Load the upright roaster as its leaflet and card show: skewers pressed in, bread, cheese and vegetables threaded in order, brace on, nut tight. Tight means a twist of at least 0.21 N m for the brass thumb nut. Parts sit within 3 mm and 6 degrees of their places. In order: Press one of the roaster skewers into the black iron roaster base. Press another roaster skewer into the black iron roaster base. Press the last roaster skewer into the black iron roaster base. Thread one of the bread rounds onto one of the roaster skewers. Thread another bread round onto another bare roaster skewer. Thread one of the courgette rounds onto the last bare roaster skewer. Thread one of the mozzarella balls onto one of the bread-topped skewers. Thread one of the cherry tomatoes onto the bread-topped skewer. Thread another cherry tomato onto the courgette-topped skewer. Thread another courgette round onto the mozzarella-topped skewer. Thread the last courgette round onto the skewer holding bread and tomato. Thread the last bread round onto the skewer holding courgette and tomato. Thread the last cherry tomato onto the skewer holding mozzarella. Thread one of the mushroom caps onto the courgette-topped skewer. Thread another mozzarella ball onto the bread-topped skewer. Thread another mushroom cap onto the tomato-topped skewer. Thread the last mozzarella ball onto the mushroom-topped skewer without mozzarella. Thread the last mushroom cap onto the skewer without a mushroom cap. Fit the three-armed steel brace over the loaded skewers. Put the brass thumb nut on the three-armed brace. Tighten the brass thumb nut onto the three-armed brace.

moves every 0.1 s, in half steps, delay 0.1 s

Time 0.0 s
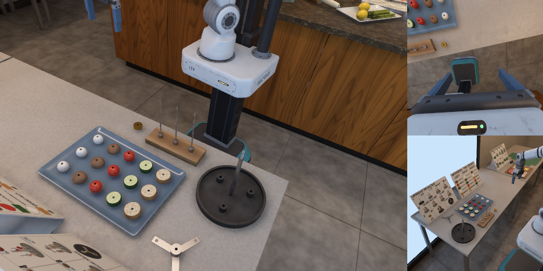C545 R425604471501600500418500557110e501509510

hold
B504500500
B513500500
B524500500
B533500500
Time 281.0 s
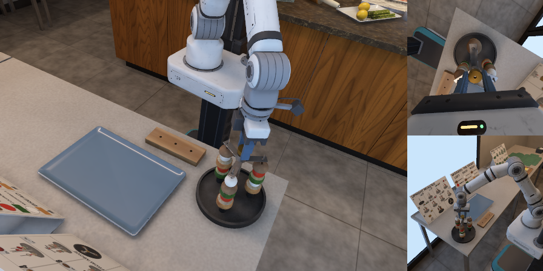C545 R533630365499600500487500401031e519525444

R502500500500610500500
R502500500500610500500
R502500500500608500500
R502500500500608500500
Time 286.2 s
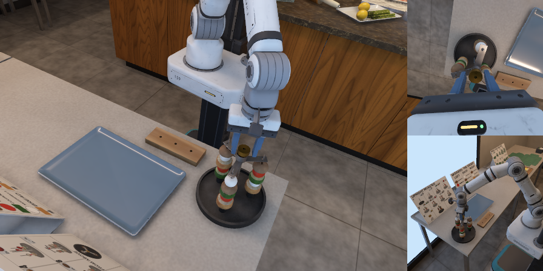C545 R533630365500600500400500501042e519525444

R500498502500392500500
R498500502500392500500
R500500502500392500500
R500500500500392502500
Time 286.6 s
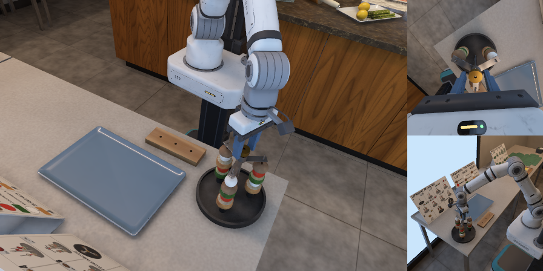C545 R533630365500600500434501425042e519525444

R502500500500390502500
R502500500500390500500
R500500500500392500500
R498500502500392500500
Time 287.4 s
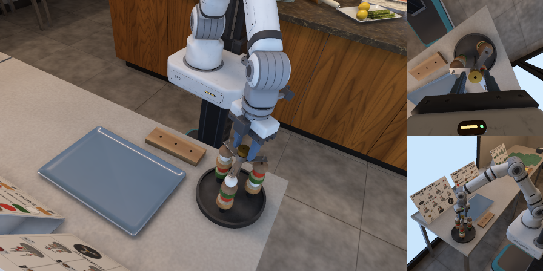C545 R534630365499600500567500426042e519525445

R500500500500420500500
R500500500500432500500
R500500498500444500500
R500500500500456500500
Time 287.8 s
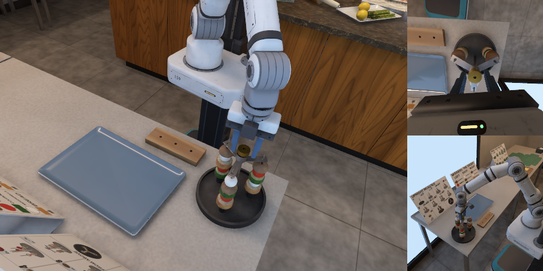C545 R534630365499600500597501475042e520525444

R500500500500468500500
R500500502500480500500
R500500500500490500500
hold
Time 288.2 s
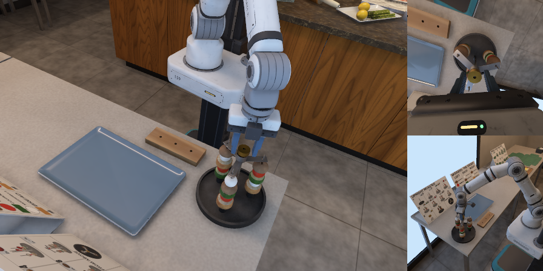C545 R533630365499600500600501491042e520525444

hold
R500500502500500500496
hold
R500498500
R500498500500500500496
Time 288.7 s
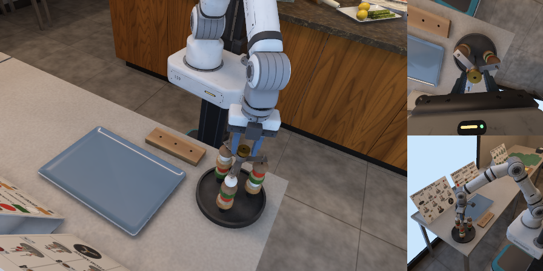C545 R533630366499600500600501492038e520525444

hold
R500500500500500500496
hold
R502500500500500500496
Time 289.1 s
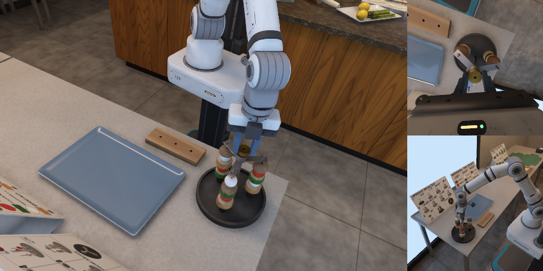C545 R533630365499600500600501492031e519525444

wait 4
R502500500500508500500
R502502500500516500500
R500502500500526500500
R500502500500536500500
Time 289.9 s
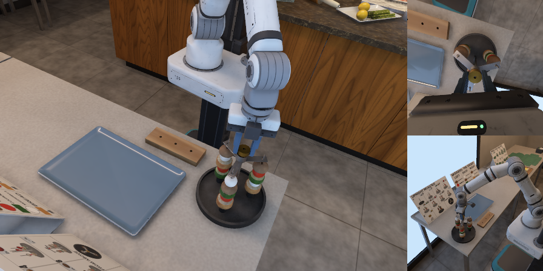C545 R533630365499600500598501482030e519525444

R500502500500548500500
R500502500500560500500
R500502500500574500500
R500502500500586500500
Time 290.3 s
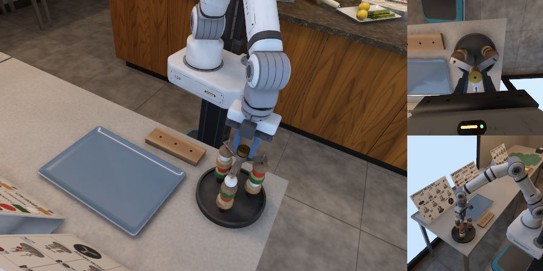C545 R533630365499600500583501444030e519525444

R500502500500596500500
R500502500500604500500
R500502500500608500500
R500502500500610500500
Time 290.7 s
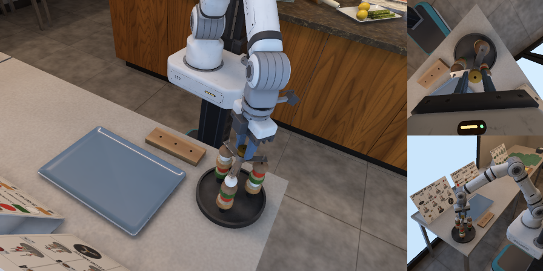C545 R533630365499600500535501406030e519525444

R500500502500610500500
R500500502500608500500
R500500502500608500500
R500500502500608500500
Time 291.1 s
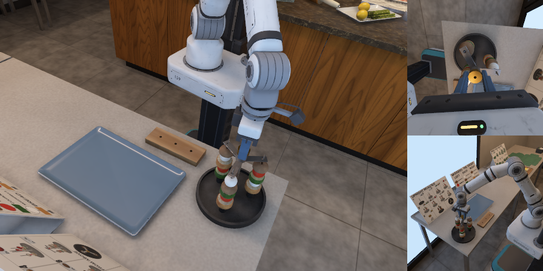C545 R533630365500600500451500413030e519525444

R500500502500610500500
R500502502500610500500
R500500502500608500500
R500500502500608500500
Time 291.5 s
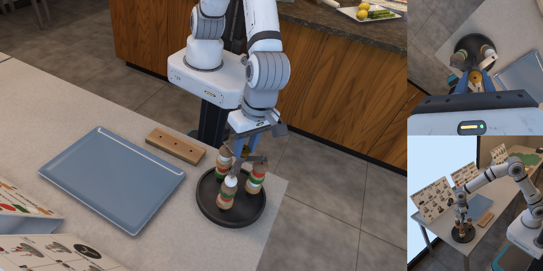C545 R533630365500600500407500463030e519525444

R499500504502608500500
R501500504500608500500
R500500502500608500500
R500500500500610500496
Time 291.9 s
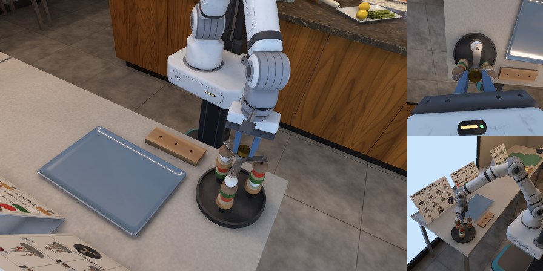C545 R533630365500600500408500538030e519525444

R500500500500610500500
R500500500500608500500
R500500502500608500500
R500500502500610500500
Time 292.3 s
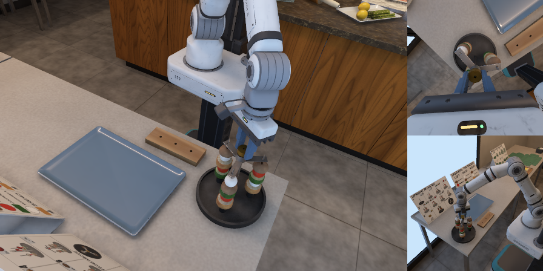C545 R533630365500600500461500592029e520525444

R500500502500610500500
R500500502500608500500
R498500502500600500500
R498500502500590500500
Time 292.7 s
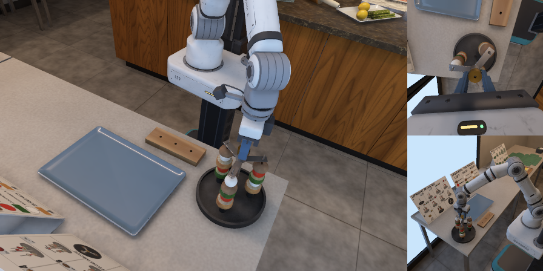C545 R533630365500600500544500590029e519525444

R498500502500580500500
R498500502500570500500
R498500502500556500500
R498500502500542500500
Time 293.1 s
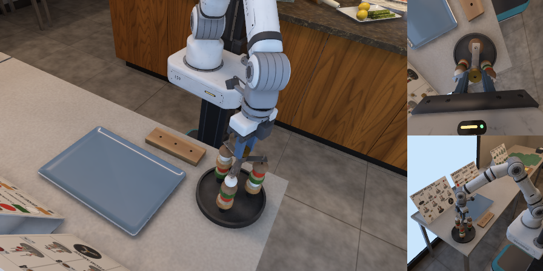C545 R533630365500600500579500561029e519525444

R498500502500530500500
R498500502500522500500
R500500502500512500500
hold
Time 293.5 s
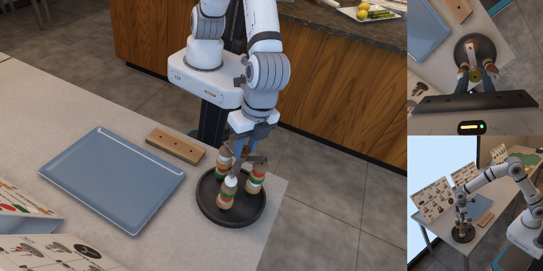C545 R533630365500600500590500543029e519525444

hold
R500500502500500500514
R500500502500500500513
hold
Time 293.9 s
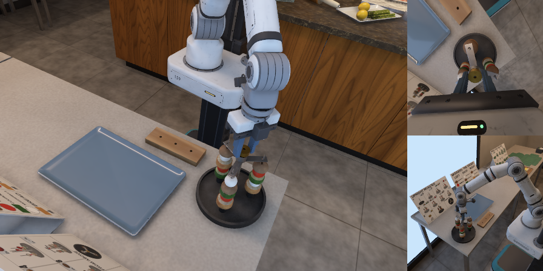C545 R533630366500600500591500542041e519525444

R500500500
R500500500500498500500
R500500500500492500500
R500500500500484500500
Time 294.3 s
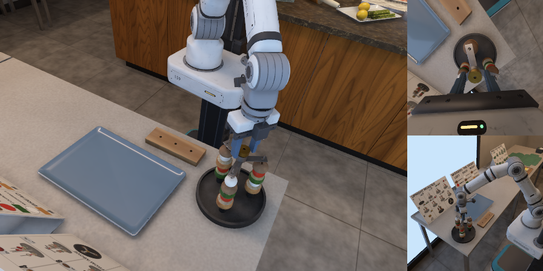C545 R533630366500600500590500543042e519525444

R502500500500474500500
R502500500500464500500
R500500500500452500500
R500500502500440500500
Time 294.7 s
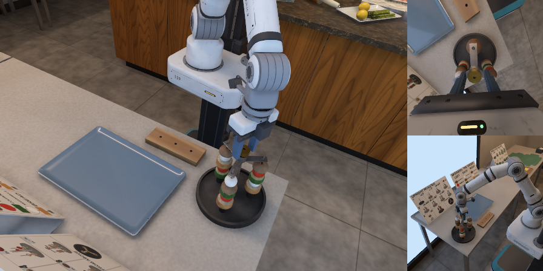C545 R533631366500600500576500565042e520525444

R500500502500428500500
R500500500500416500500
R500500500500406500500
R500500500500398500500
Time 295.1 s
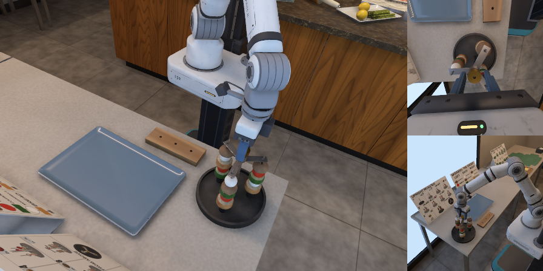C545 R533631366500600500536500593042e520525444

R500498500500392498500
R500498500500390498500
R500500500500392500500
R500500500500392500500
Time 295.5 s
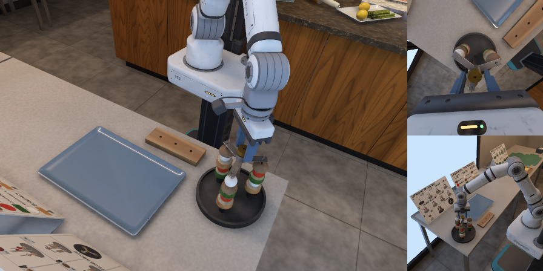C545 R533631365501600500461500592042e519525444

R500500500500392500500
R498500500500392500500
R500500500500392500500
R500498500500390500500
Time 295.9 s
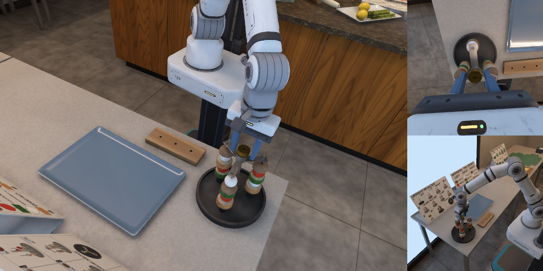C545 R533631365501600500405500530042e519525444

R500498500500390500500
R498498502500392500500
R500498500500392500500
R500500498500392500500
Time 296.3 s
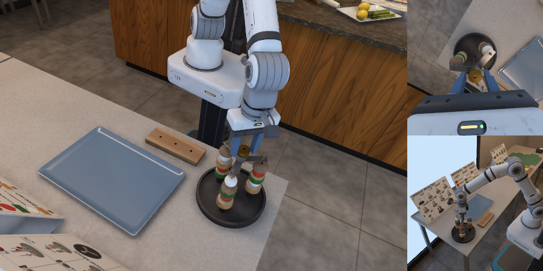C545 R533630365500600501407501464042e519525444

R502500498500392500500
R502500500500392500500
R502498500500392500500
R500500500500390500500
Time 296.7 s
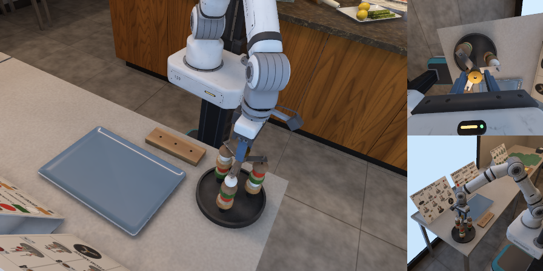C545 R533630365500600501468501405042e519525444

R500500500500390500500
R500500502498392500500
R502498502498392500500
R502498502500394500500
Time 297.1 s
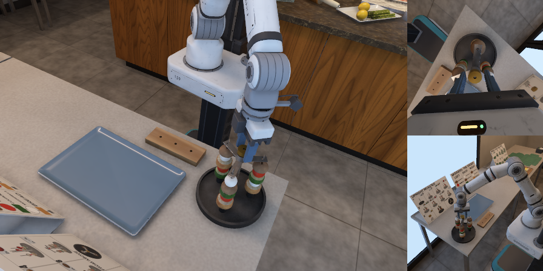C545 R534630365500600500543500410042e519525444

R502500500500400500500
R500502500500408500500
R498500502500420500500
R498500502500432500500
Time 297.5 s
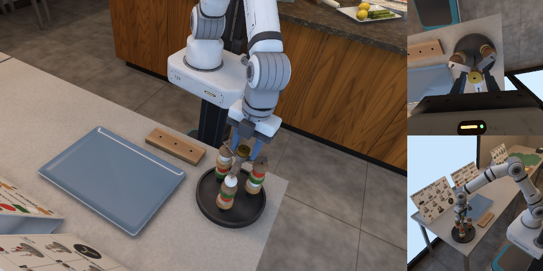C545 R534630365500600500590500456042e520525444

R498500500500446500500
R500500500500456500500
R500500500500468500500
R500500500500478500500
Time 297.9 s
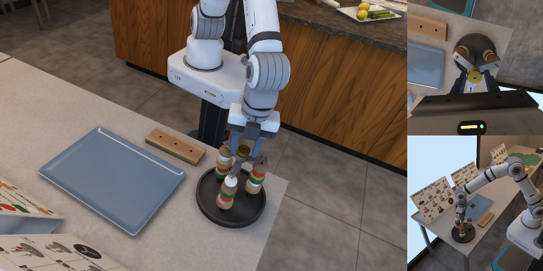C545 R533630365500600500599500485042e519525444

R500500500
hold
R500500500500500500500
R500500500500500500496
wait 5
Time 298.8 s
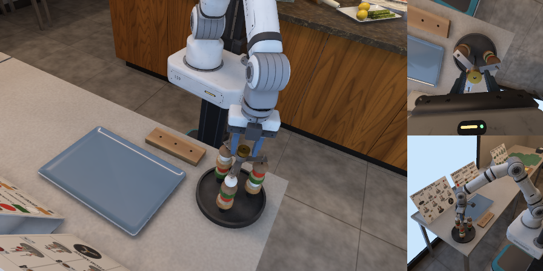C545 R533631365500600500600500492042e520525444

hold
R500498502500500500496
hold
R500500500500500500496
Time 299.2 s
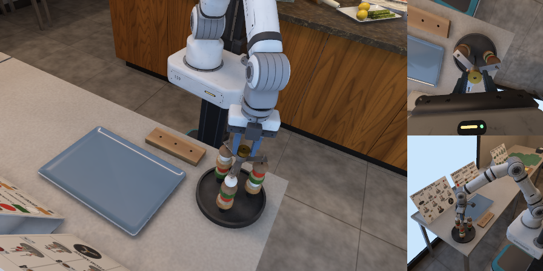C545 R533630366500600500600500492035e519525444

hold
R502500498500500500496
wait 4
R502500498500506500500
R502502498500516500500
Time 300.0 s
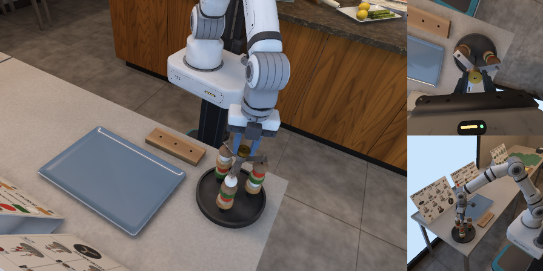C545 R533630366499600500600501490031e519525444

R502500498500526500500
R502500498498536500500
R502500498498548500500
R500500498500560500500
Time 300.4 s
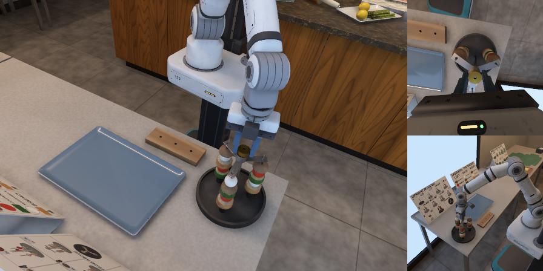C545 R533630366499600500596500471031e519525444

R500500498500574500500
R500500498500584500500
R500500498500596500500
R500500500500604500500
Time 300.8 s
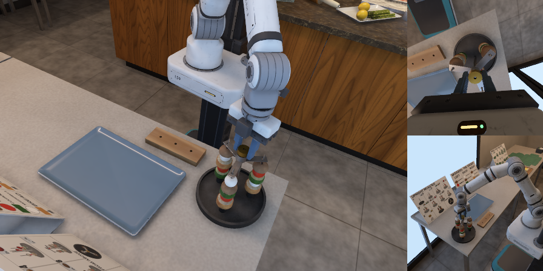C545 R534630365499600500567501426031e520525444

R498500500500608500500
R498500500500608500500
R498500500500608500500
R498500502500610500500
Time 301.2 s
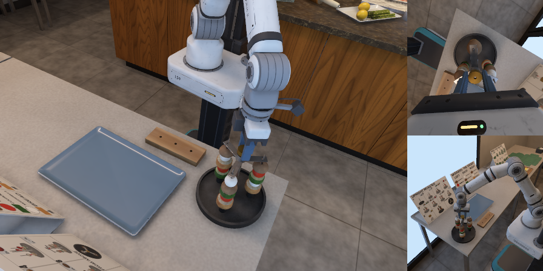C545 R534630365500600501497500400031e519525444

R498500502500610500500
R498500502500608500500
R500500502500608500500
R499500504500608500500
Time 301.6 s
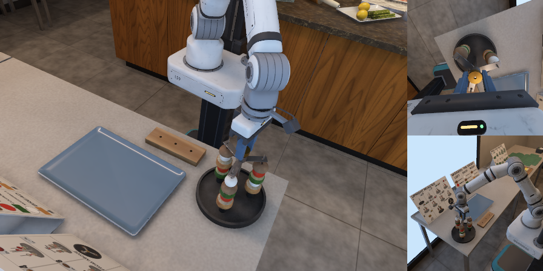C545 R533631364500600500422500438031e519525444

R499500504502610500500
R501500504502610500500
R501500504502608500500
R501500504500608500500
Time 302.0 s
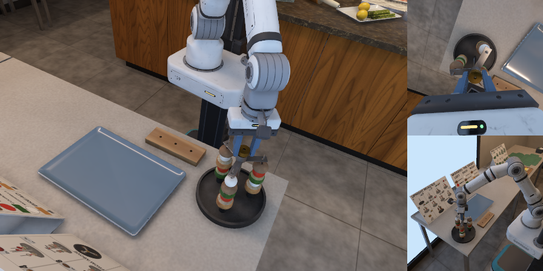C545 R533631364500600500400500501031e519525444

R501500504500608500500
R503500504500608500500
R503500504502610498500
R503500504500610498500
